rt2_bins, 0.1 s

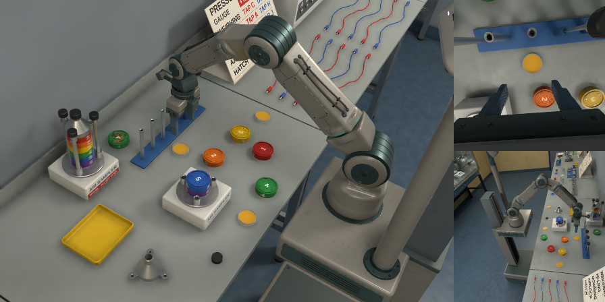R 623 -12 133, 0 0 -100, 0 -100 0, 73. Base. Camera -51 996 1249, 32 -63 -71, -85 -52 8

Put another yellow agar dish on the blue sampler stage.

0 131 126 117 128 128 129 85 128 128 128
